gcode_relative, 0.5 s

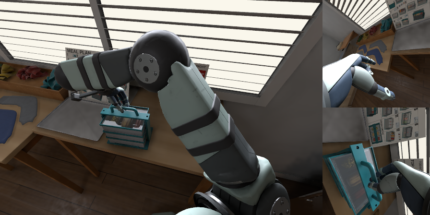R 518 -123 199, -42 -11 -90, 80 -50 -32, 1, tips 13 33 105, 18 45 105, 3 46 105, -10 46 102. L 542 297 312, -1 1 -100, -100 -10 0, 58, tips 13 9 103, 13 -87 104, 5 -36 62, -8 -34 55. Base. Head -34 46. Camera 122 -44 594, 57 -39 -72, -56 -83 0

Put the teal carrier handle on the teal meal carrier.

T1 G91 G1 X0.1 Y-0.4 Z-2.0 A0.0 B0.0 C0.0 S2.0
T1 M100 (thumb) 0.5 -5.3 1.2
T1 M100 (index) 0.5 3.6 1.2
T1 M100 (middle) -0.1 2.5 0.8
T1 M100 (ring) -0.4 2.7 1.0
T2 G91 G1 X0.0 Y0.0 Z0.0 A0.0 B0.0 C0.0 S57.9
